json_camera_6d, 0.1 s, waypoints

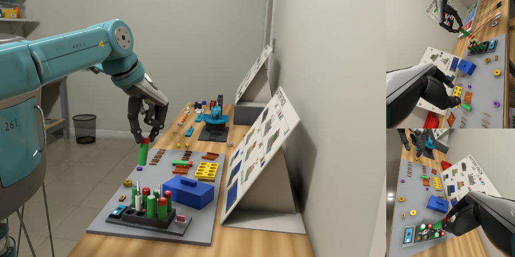R -102 18 746, -13 95 28, 80 -6 60, 5, tips 15 33 124, 16 61 125, 7 45 63. L -137 -52 1022, 18 92 35, -69 -13 71, 15, tips 15 -26 124, 15 -68 125, 6 -43 74. Camera 442, 2 -96 -28
{"right": {"position": [-0.102, 0.018, 0.746], "rotation": [-0.585, -0.301, 0.753, 0.800, -0.061, 0.597], "gripper": 0.005, "thumb": [0.015, 0.033, 0.124], "index": [0.016, 0.061, 0.125], "middle": [0.007, 0.045, 0.063]}, "left": {"position": [-0.137, -0.052, 1.022], "rotation": [-0.700, 0.369, -0.611, -0.690, -0.131, 0.712], "gripper": 0.015, "thumb": [0.015, -0.026, 0.124], "index": [0.015, -0.068, 0.125], "middle": [0.006, -0.043, 0.074]}}

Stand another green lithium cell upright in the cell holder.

{"right": {"position": [-0.113, 0.069, 0.738], "rotation": [-0.606, -0.255, 0.753, 0.793, -0.119, 0.598], "gripper": 0.000, "thumb": [0.016, 0.045, 0.120], "index": [0.018, 0.049, 0.121], "middle": [0.007, 0.045, 0.063]}, "left": {"position": [-0.136, -0.064, 1.064], "rotation": [-0.542, 0.330, -0.773, -0.836, -0.116, 0.537], "gripper": 0.015, "thumb": [0.015, -0.026, 0.124], "index": [0.015, -0.068, 0.125], "middle": [0.006, -0.043, 0.074]}}
